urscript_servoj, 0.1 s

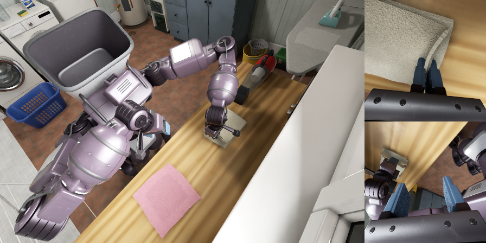R joints 143 68 -62 120 -58 84 -39, 547 -38 269, 0 34 -94, -76 -61 -22, 60. L joints 136 76 -96 119 99 -81 69, 654 189 38, -1 8 -100, 0 -100 -8, 6. Torso joints 78. Camera 879 -204 820, -43 37 -82, 76 64 -11
servoj([2.4921, 1.1798, -1.0904, 2.0935, -1.0048, 1.4680, -0.6893]) # right
rq_move(92) # right
servoj([2.3686, 1.3288, -1.6822, 2.0691, 1.7307, -1.4090, 1.2119]) # left
rq_move(240) # left
set_torso([0.078])

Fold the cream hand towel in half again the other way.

servoj([2.4917, 1.1806, -1.0901, 2.0938, -1.0046, 1.4680, -0.6898]) # right
rq_move(131) # left
